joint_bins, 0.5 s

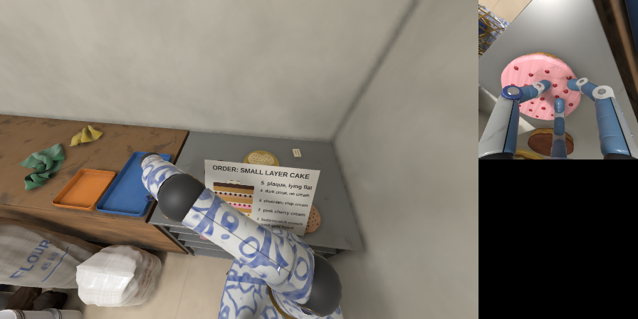R joints -73 59 -24 70 22 61 23, 348 484 35, -2 -9 -100, 91 42 -5, 31, tips 0 -23 146, 22 12 147, -19 13 147. Torso joints 593. Base. Camera 16 160 753, 63 7 -77, 11 -99 0

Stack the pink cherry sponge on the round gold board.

127 90 128 173 127 110 115 147 128 107 128 144 137 127 108 137 128 128 128 128 128
